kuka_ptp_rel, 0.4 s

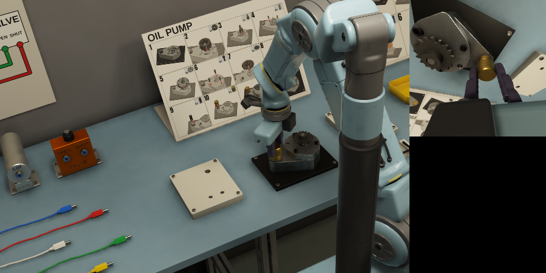R joints -22 19 -21 124 -1 45 128, 448 33 77, 0 0 -100, -55 83 0, 29. Torso joints 437. Camera -518 540 972, 75 -25 -61, -40 -91 -12

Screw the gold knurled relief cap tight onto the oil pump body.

PTP_REL {A1 0.06, A2 -0.03, A3 0.08, A4 0.02, A5 -0.07, A6 -0.02, A7 -0.08}
GRIP(43.8)
